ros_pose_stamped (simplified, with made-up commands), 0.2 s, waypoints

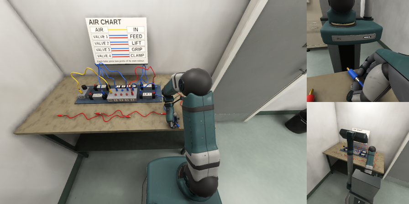R 358 12 847, -30 -54 -79, -86 52 -3, 10, tips 17 27 106, 18 60 107, 6 43 74. Base. Head 0 49. Camera 18 173 1473, 66 0 -75, -1 -100 0
pose: {position: {x: 0.3581, y: 0.0116, z: 0.8472}, orientation: {x: 0.461, y: -0.825, z: 0.173, w: 0.278}}
gripper: {position: 0.0098}
thumb: {thumb_x: 0.0169, thumb_y: 0.0266, thumb_z: 0.1060}
index: {index_x: 0.0182, index_y: 0.0595, index_z: 0.1071}
middle: {middle_x: 0.0061, middle_y: 0.0434, middle_z: 0.0741}
base: {forward: 0.0000, left: 0.0000, turn_left: 0.000}
head: {pan: -0.007, tilt: 0.849}

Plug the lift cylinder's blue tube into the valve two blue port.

pose: {position: {x: 0.3587, y: 0.0123, z: 0.8451}, orientation: {x: 0.460, y: -0.825, z: 0.174, w: 0.278}}
gripper: {position: 0.0085}
thumb: {thumb_x: 0.0169, thumb_y: 0.0270, thumb_z: 0.1061}
index: {index_x: 0.0182, index_y: 0.0555, index_z: 0.1081}
middle: {middle_x: 0.0061, middle_y: 0.0436, middle_z: 0.0736}
head: {pan: -0.008, tilt: 0.849}
